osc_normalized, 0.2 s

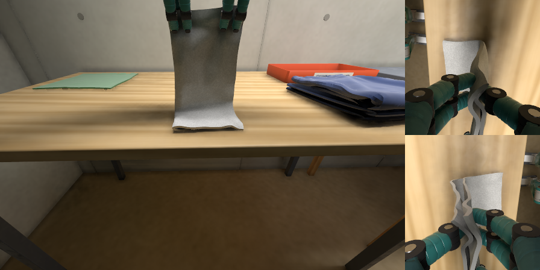R 523 -49 182, -2 6 -100, -100 -6 2, 0, tips 0 -11 146, 12 4 146, -12 4 147. L 516 39 181, -3 -7 -100, 100 5 -3, 0, tips 0 11 146, 12 -4 147, -12 -5 148. Base. Head 0 32. Camera 188 0 154, 85 0 -53, 0 -100 0

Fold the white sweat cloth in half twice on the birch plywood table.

[0.079, 0.001, -0.066, 0.000, 0.010, 0.001, 1.00, 0.000, 0.000, 0.000, 0.000, 0.000, 0.000, 0.000, 0.000, 0.000, 0.078, 0.002, -0.066, -0.001, 0.009, -0.001, 1.00, 0.000, 0.000, 0.000, 0.000, 0.000, 0.000, 0.000, 0.000, 0.000, 0.000, 0.000, 0.000, 0.000, 0.000]
